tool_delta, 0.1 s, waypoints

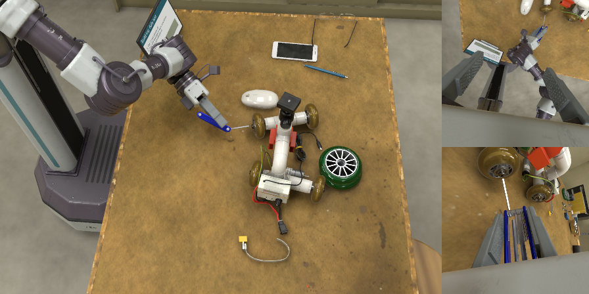R -16 1044 675, 65 45 -61, 10 -85 -52, 36. L -49 605 828, 0 100 0, -9 0 -100, 104. Camera 1896, -2 86 50, 100 2 0

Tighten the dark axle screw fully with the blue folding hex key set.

R499497500491500494464 L500501500500500500500
